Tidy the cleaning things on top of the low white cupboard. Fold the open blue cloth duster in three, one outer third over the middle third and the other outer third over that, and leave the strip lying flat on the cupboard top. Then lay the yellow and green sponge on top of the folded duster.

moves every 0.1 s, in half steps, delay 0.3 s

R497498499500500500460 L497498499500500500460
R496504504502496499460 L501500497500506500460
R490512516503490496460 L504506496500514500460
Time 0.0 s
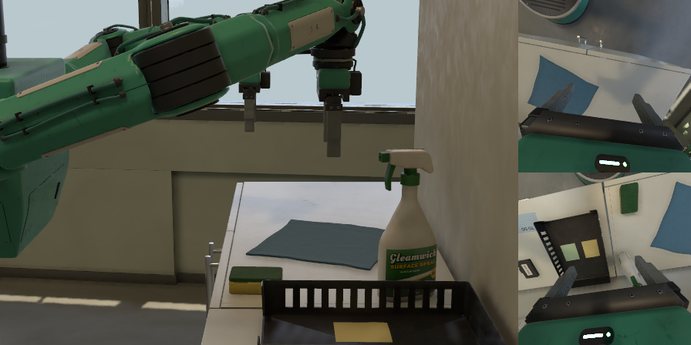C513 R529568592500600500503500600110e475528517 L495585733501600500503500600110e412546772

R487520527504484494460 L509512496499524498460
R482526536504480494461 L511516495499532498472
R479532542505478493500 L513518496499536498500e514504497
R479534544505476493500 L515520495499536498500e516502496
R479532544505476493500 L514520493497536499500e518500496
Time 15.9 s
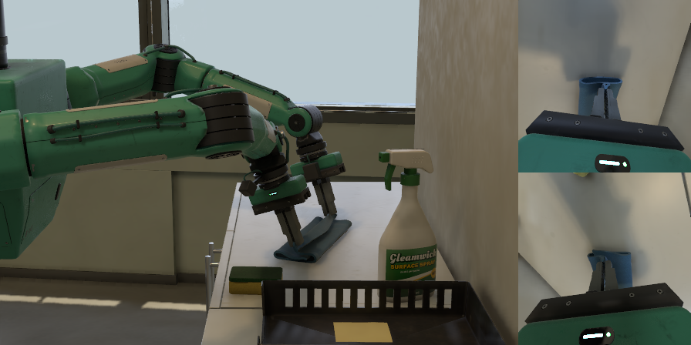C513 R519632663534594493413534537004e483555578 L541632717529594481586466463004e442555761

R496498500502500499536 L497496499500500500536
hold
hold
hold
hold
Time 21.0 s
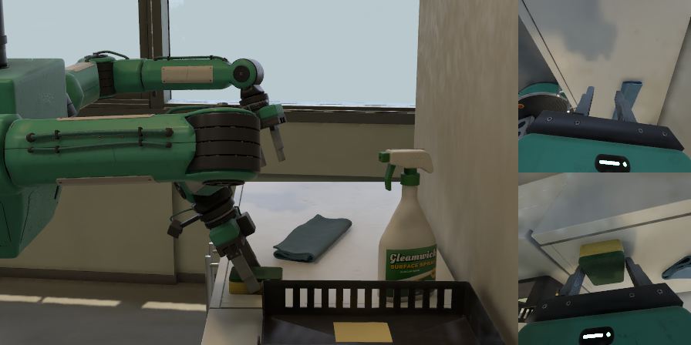C513 R499637622547588497506500600065e487556538 L508609745529594480587466463040e402561775

hold
R504476507500496500500
R510454520500488500500
R522446543500478500500
R529450562501468502500e500472522
R533458571502464499500e501478529
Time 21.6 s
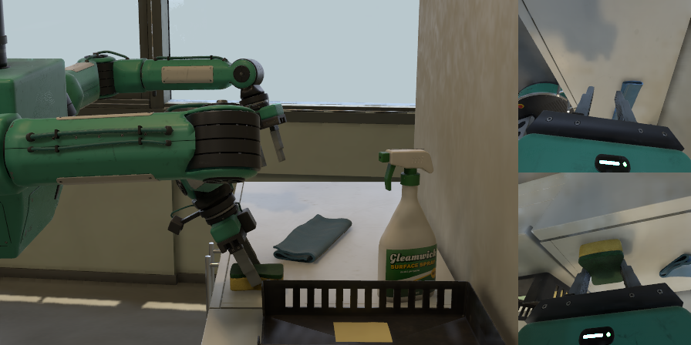C513 R500634624547588498504500600052e487555538 L508609745529594480587466463040e402561775

R533466571502462499500e501486529
R532474569500462500500
R534478568502462499500
R532482569502464499500
R532486569502464499500
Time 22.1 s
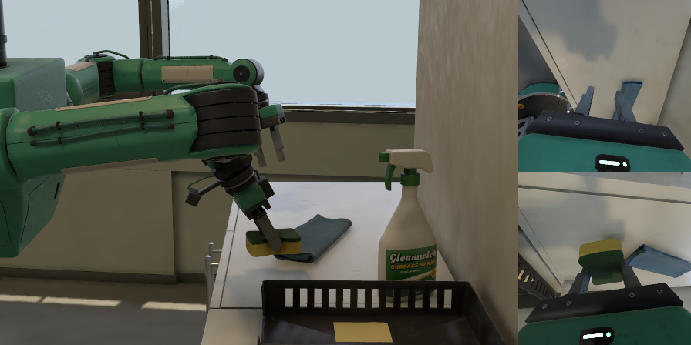C513 R508623641545589512473500596052e487549544 L508609745529594481587466463040e402561775

R530488570502462499500e501510542
R531492567502462499500
R530492568502462499500
R530496568502462499500
R532498569502464499500
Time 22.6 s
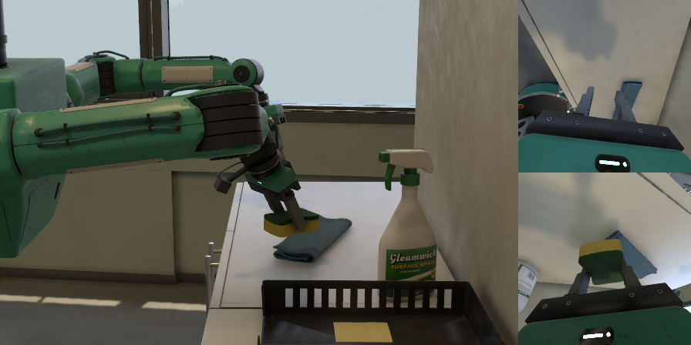C513 R517619660538589527442500582052e487551553 L508609745529594481587466463040e402561775

R531502567500464500500
R530506568501462497500e490536570
R528512564501464497500e486538574
R522522552502470499500e485540568
R514528538502478499500e485540555
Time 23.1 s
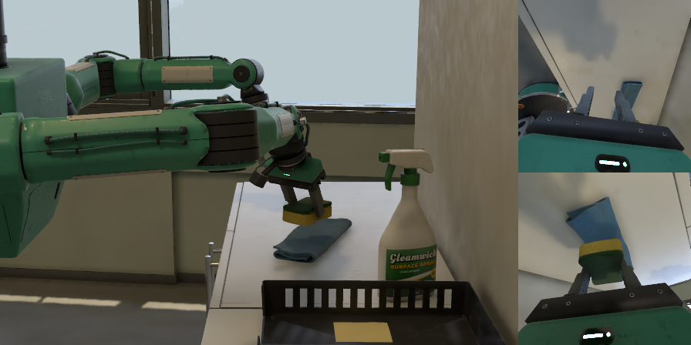C513 R526620679526589538418499557052e486558567 L508609745529594481587466463040e402561775

R507518519501488497500
hold
hold
hold
R493522499500500500500
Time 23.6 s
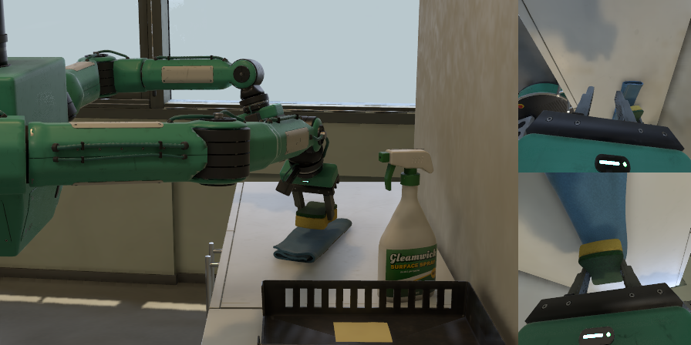C513 R531625690518588543408500539052e483567581 L508609745529594480587466463040e402561775

R490542498
R491542500
R495526498
R495512498500498500500
R496502497500498500527
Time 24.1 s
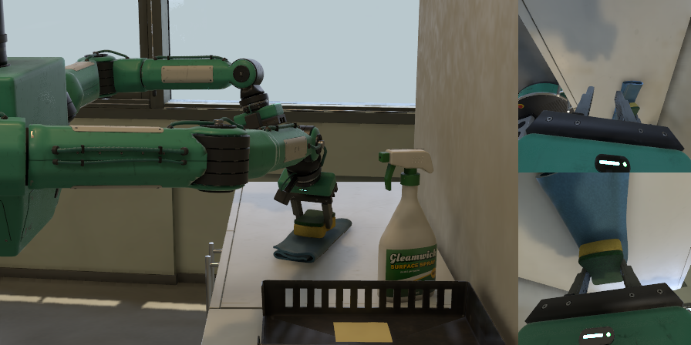C513 R530631690518588543408500539052e482570581 L508609745529594480587466463040e402561775

hold
hold
hold
hold
hold
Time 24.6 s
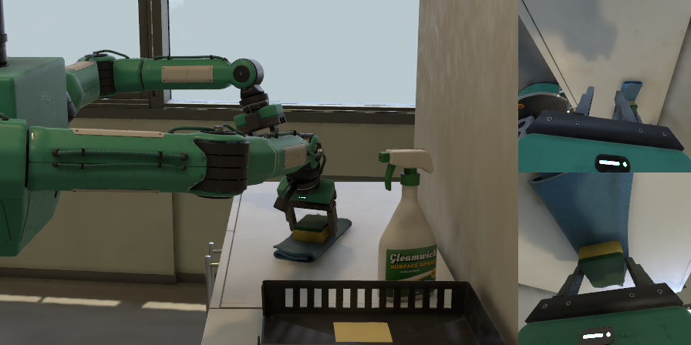C513 R529634690518588543408500538079e482572581 L508609745529594480587466463040e402561775

R498470496
R496440493e505466497
R490416485e509448482
R482404478
R476400465
R471406456
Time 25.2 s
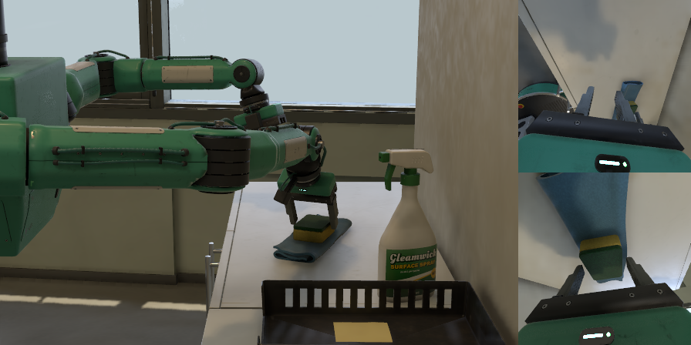C513 R529628689518588543408500538079e483568580 L508609745529594480587466463040e402561775

R470426454e507454452
R474448462
R484472477
hold
hold
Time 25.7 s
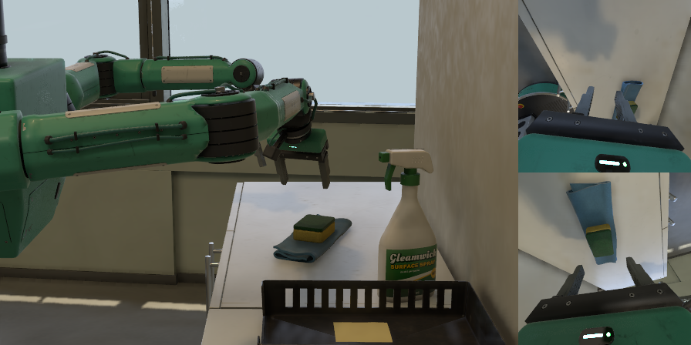C513 R523604680518588544408500538079e486554567 L508609745529594480587466463040e402561775

R497500499
R496498497
hold
hold
hold
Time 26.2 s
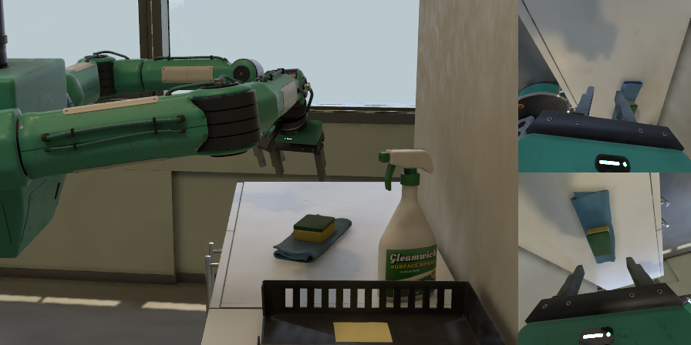C513 R521601678518588543408500538079e486551564 L508609745529594480587466463040e402561775

hold
hold
hold
hold
hold
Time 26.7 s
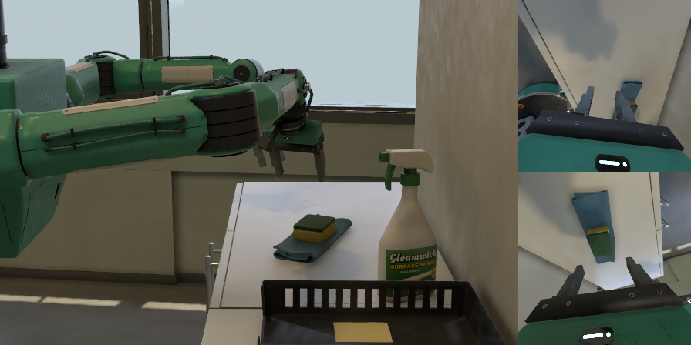C513 R521601678518588543408500538079e486551564 L508609745529594480587466463040e402561775

hold
hold
hold
hold
hold
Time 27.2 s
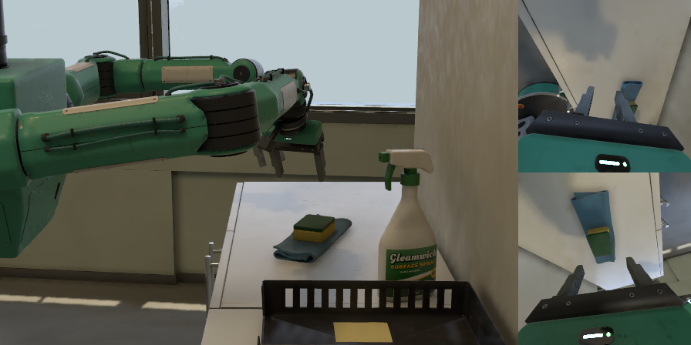C513 R521601678518588543408500538079e486551564 L508609745529594480587466463040e402561775

done
